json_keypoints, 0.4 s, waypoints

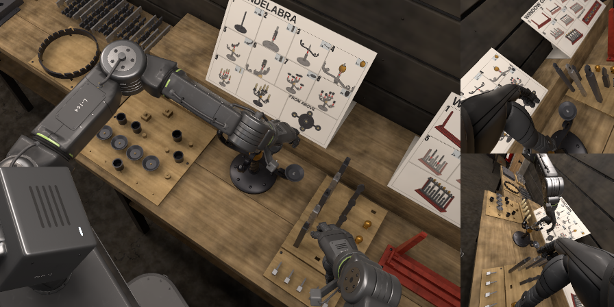R 471 -227 324, 0 0 -100, 44 90 0, 81, tips 13 -10 103, 18 89 104, 3 89 105, -11 90 102, -24 88 86. L 594 37 236, 1 -1 -100, -100 1 -1, 65, tips 13 0 104, 20 -78 105, 5 -78 105, -8 -34 52, -18 -34 47. Base. Camera 188 -290 1190, 28 37 -89, 80 -59 1
{"right": {"points": [471.5, -227.0, 444.1, 449.2, -271.8, 324.0, 493.5, -181.5, 324.2], "thumb": [12.5, -10.3, 103.3], "index": [17.7, 89.0, 104.3], "middle": [3.3, 89.5, 105.3], "ring": [-10.5, 89.9, 102.2], "little": [-23.7, 87.9, 85.8]}, "left": {"points": [592.4, 38.2, 356.0, 551.5, 37.7, 235.4, 636.5, 36.9, 236.5], "thumb": [12.9, -0.2, 104.4], "index": [19.8, -77.8, 105.3], "middle": [5.3, -77.7, 105.3], "ring": [-8.5, -34.3, 52.4], "little": [-18.3, -33.6, 47.2]}, "base": [0.0, 0.0, 0.000]}

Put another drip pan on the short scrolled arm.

{"right": {"points": [471.4, -226.1, 444.0, 449.1, -271.1, 324.0, 493.4, -180.8, 324.1]}, "left": {"points": [489.3, 155.8, 327.3, 446.2, 155.7, 207.3, 532.7, 154.8, 207.4], "thumb": [12.9, 0.4, 104.4], "index": [19.7, -78.2, 105.3], "middle": [5.3, -78.2, 105.3], "ring": [-8.5, -34.3, 54.5], "little": [-17.8, -32.8, 50.1]}}
